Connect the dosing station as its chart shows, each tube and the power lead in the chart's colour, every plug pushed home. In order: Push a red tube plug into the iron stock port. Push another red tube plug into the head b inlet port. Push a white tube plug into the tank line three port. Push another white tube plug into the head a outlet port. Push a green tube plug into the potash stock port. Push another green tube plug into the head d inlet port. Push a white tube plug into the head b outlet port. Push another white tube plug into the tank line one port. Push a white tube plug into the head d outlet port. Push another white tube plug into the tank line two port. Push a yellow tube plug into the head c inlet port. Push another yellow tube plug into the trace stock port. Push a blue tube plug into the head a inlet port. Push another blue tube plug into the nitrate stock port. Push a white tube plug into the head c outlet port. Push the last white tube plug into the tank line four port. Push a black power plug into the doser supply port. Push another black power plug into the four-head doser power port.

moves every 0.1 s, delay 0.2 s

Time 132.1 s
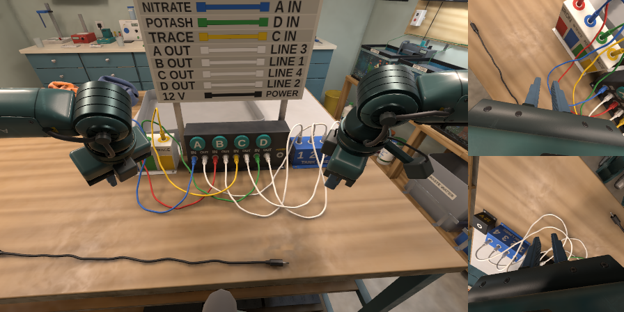C538 R550582327513596525449528419022e611515287 L434582328462587532564500577022e385525280

R478506480491491487500e459486525 L453507483500486501500
R479507480490491488500e459489522 L454507484499485501500
R480507480490491487500 L455508483499485500500
R480508480490491487500 L454508483500485500500
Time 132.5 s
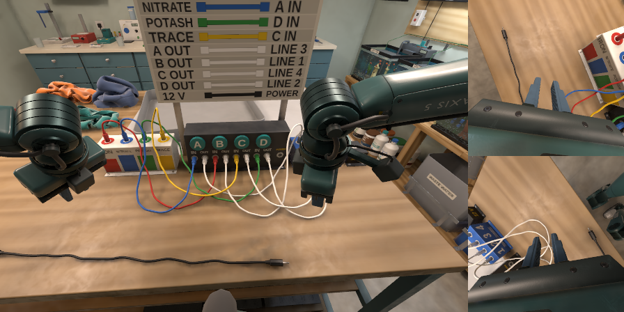C538 R541584318529595514466524409022e594509298 L414584321456587523545500589022e374530266

R479509481491491487500 L454510483500486501500
R480512481491491488500 L455512483500486501500
R480516481491491488500 L455516483500485500500
R480518482491491488500 L457520484500486500500
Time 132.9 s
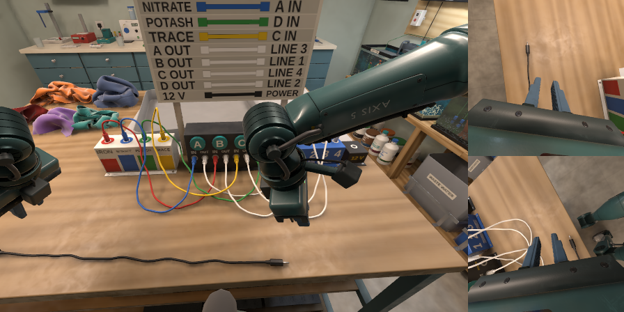C538 R532588309547588506484515403022e573510306 L393588313452587512524500597022e368537250

R482519484492493489500 L463521486500489501500
R487519488494495492500 L471520489500491501500
R491515491496496495500 L480515492500493500500
R494510494497497497500 L487510495500496500500
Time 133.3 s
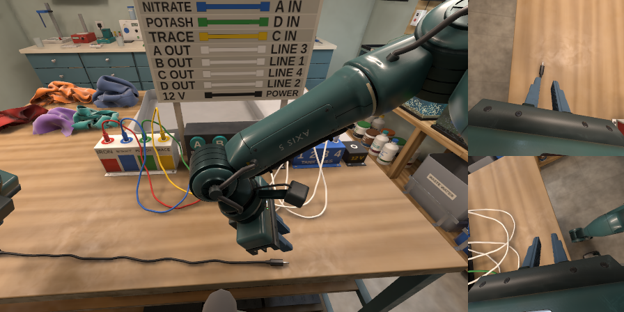C538 R523597301561579501497504400022e554517311 L375597307450587502505500600022e366542240

R497506497 L494505498500498500500
L498502499
R500500501500500500500
hold
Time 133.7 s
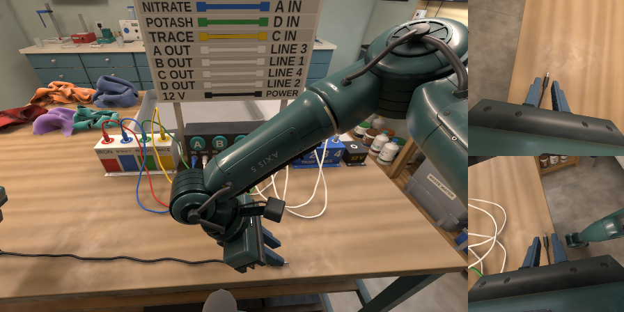C538 R521600299564576501501500400022e550520312 L370601305450587499499500600022e366543238

hold
R500511502 L500510502500503501500
R501521505 L500520503500505501500
R501523505 L499522503500505500500
R500520503 L499520502
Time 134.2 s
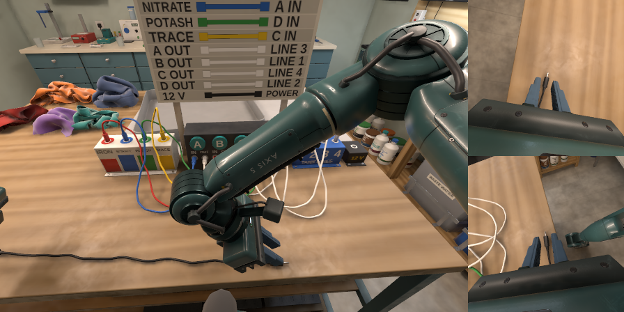C538 R521605300565576501501500400022e549523313 L370606305450586501503500600022e366543239

R500516501 L500516501
R500512500 L501513500
R500506500 L500507500
R500502500
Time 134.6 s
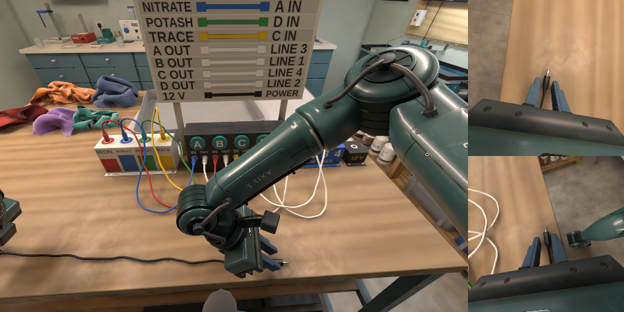C538 R521613301565576501501500400022e547528314 L370613306450586502505500600022e366544240

hold
hold
R500500500500500500478 L500500500500500500478
hold
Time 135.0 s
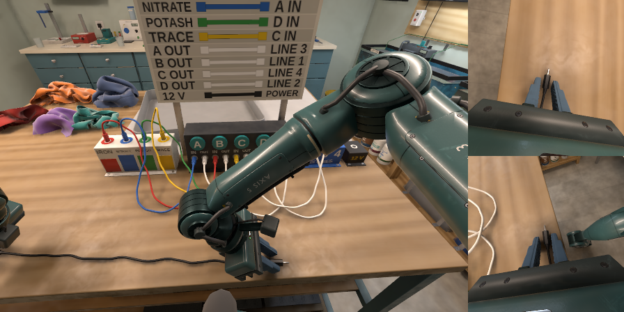C538 R521613301565576501501500400021e547529314 L370614306450587502505500600022e366544240

hold
hold
hold
hold
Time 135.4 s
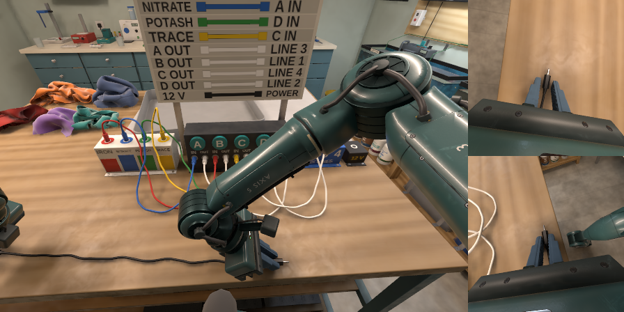C538 R521613301565576501501500400011e547528314 L370614306450587502505500600022e366544240

hold
hold
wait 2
R502492503501502501500 L505492503500502500500
R504483507502503503500e511482497 L511483505500504500500
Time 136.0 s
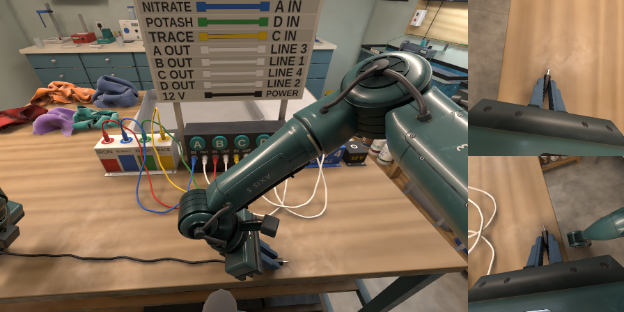C538 R521613301565576501501500400011e547528314 L370614306450587502505500600011e366544240

R506475511504503505500e520476496 L517474508500505500500e501492506
R508469513505504506500e528475494 L523469510500507500500
R511467517505506508500 L529467513500509500500
R513469521506507509500 L534469515500510500500
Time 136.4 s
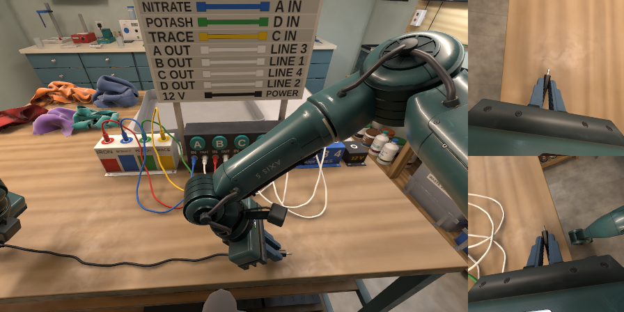C538 R523605305560580502496505400011e556519312 L376605309450587506512500599011e366541243

R514473523508508510500 L538471517500511500500e507483527
R515476524509508511500 L541475518500512500500
R516479525508508512500 L542478518500512500500
R516481527508509512500 L543480519500513500500
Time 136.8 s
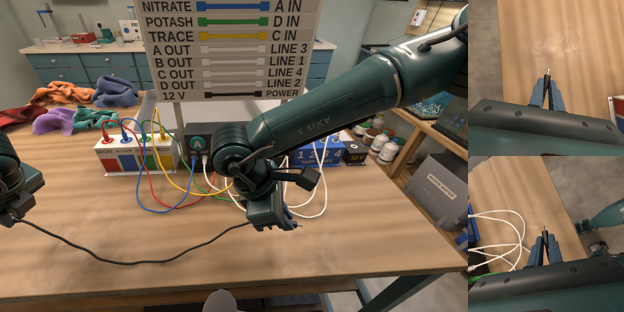C538 R529591314548588504484514402011e574511306 L392591315452586514528500596011e369535254

R516483528509509512500 L544481519500514500500
R516483528510509512500 L545483519500514500500
R517483527509509512500 L545483519500513500500e521482531
R517483527509509512500 L544483519500513499500e524481529
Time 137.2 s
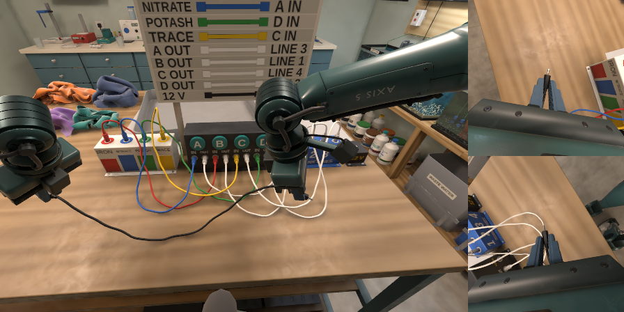C538 R537583326531594511467522408011e591509299 L411582324455586524547500588011e376528269

R516484527509509512500 L544483519500513499500
R516485526508508511500 L543484518500513500500
R514486523507507509500 L536487515500511500500
R509490515505505507500 L524492510500507500500
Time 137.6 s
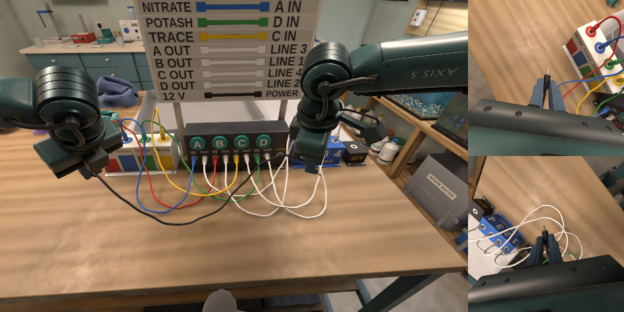C538 R545574340514597522449526418011e603512292 L433574333462586533566500575011e388521281

R504495507503502503500 L511496505500504499500
hold
R500500500 L500500500
hold
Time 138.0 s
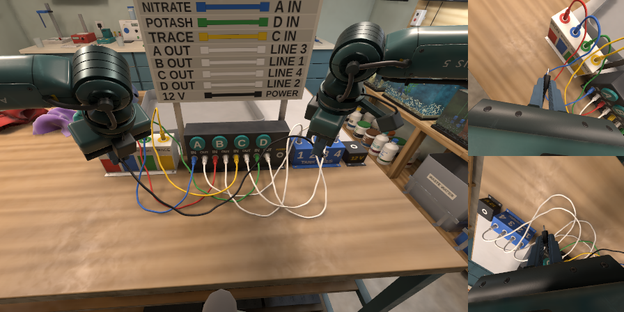C538 R548572344509596526444527422011e607513290 L440572336465587535571500570011e391519285

hold
B500498500
B500494500
B500487500
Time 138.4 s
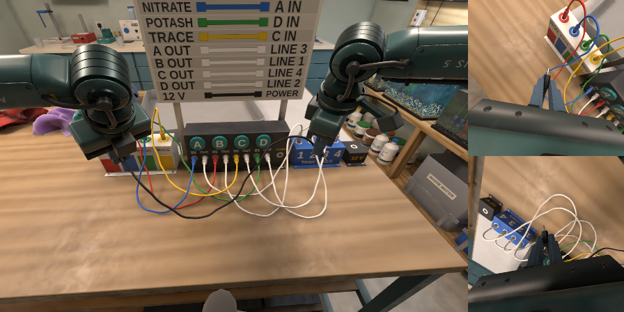C538 R548572344509596526444527422011e607513290 L440572336465587536571500570011e392519285

B500479500
R501500500500500501500 B500473500
B500471500
R500500500 B501469500
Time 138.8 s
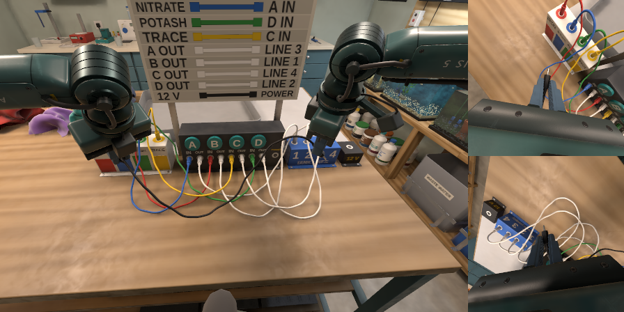C538 R548572344509596526444527422011e608513290 L440572336465587536571500570011e393519285

B501471500
B500473500
B500479500
B500486500
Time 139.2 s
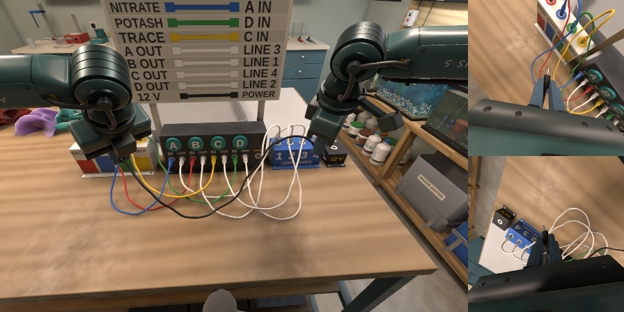C539 R548572344509596526444526422011e608513289 L440572336465587535571500570011e393519285

B500493500
hold
hold
R504501504501501502500 L509502503500502500500
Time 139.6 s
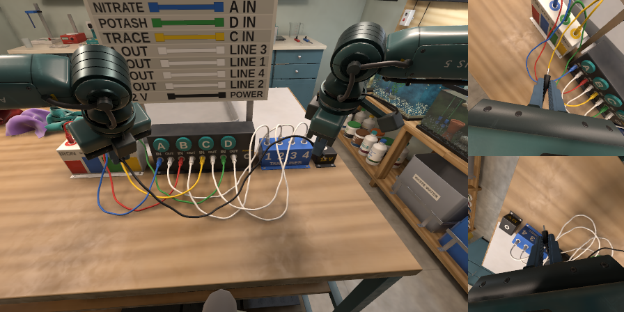C538 R548572344509596526444526422011e607513289 L440572336465587536571500570011e391519285

R509503508503503504500 L519504506500505500500
R514505512505505506500 L530507508500507500500
R516506516506506508500 L538509510500508500500
R518507519507506510500 L542509512500510500500
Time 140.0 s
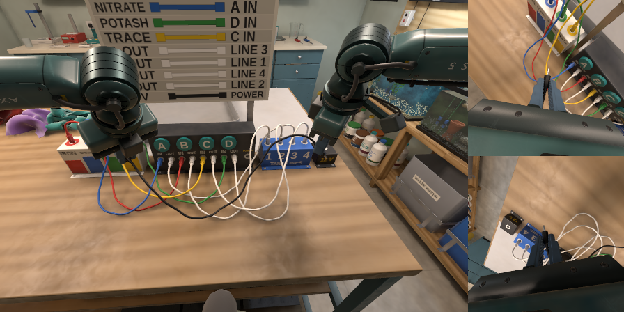C538 R550573346506596529440526424011e610516287 L446573338466587537574500567011e397519289

R519508520507507510500 L544509513500511500500
R520507520507507510500 L546510513500511500500
R521507520508507510500 L546510513500511499500
R521506520508508510500 L546510513501511499500
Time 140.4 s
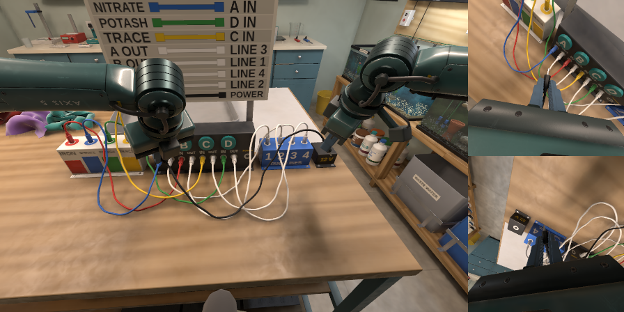C538 R558576355495592538429524434011e618523282 L465577343472587541583501555011e411521299

R520507521507508510500 L546511513501511500500
R519507522508507510500 L545512514500512500500
R519508522508507510500 L544514515500512499500
R518509523508508511500 L544515515501511499500
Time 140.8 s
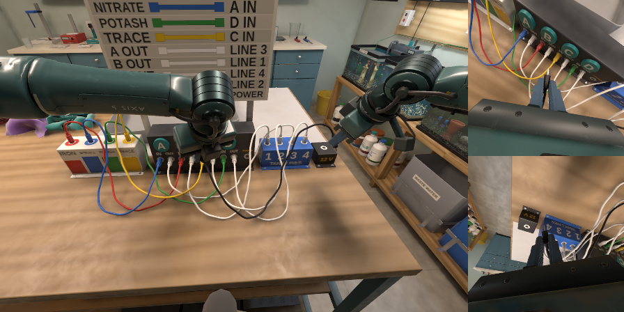C538 R569579365486585551418518447011e623529277 L488583350480587546593501538011e427524305

R518510525508508511500e503508497 L543517516501512500500
R514513527508508511500e500507502 L537520518500513500500
R509515529509508511500e497510508 L530523519500512500500
R501518528508507510500e494509512 L518526518501510500500
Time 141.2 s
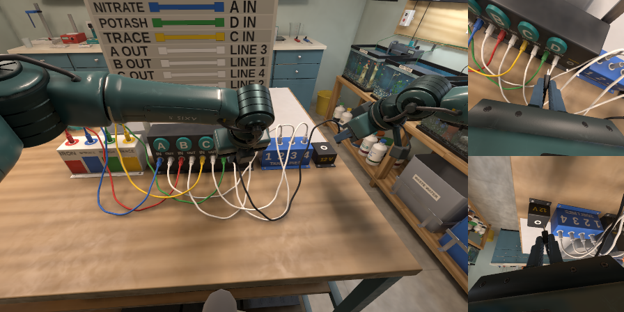C538 R576583375480576561410511457011e624533276 L504589356488586549597501523011e441530308

R495517523506506508500 L505525516501509499500
R493514517504504505500 L499520513500507499500
R494509512502502503500 L498514509500504500500
R498505506501501502500 L500508504
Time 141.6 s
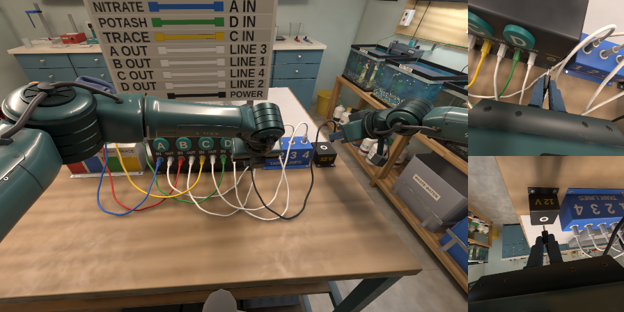C539 R576591387476566572405501468011e621537282 L511601364497586550600500507011e445537309

hold
hold
hold
hold
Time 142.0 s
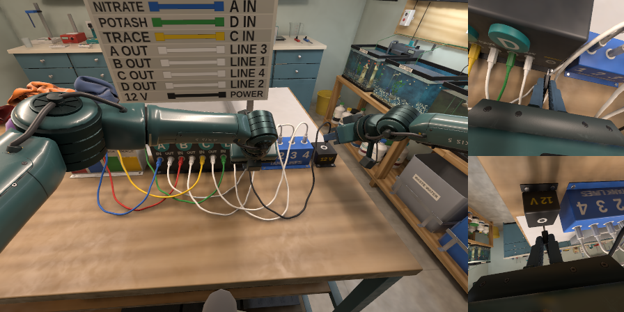C538 R575592388476565572405500468011e620537283 L511603365497586550600500506011e445538309

R500503500500501500500 L499499503
R501506501 L499499506
R500507501 L500500507
R500506501 L500500506
R500505500 L500500505
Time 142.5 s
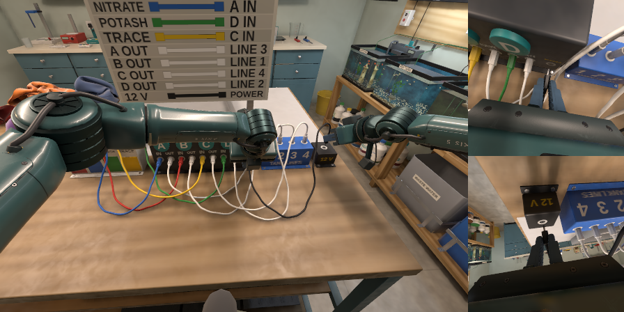C538 R575594389477565573405500469011e620538284 L511602367497586550600500506011e446539309

R500506500 L499500505
R500510500 L499500508
R500514499 L498500512
R500516499 L497500513
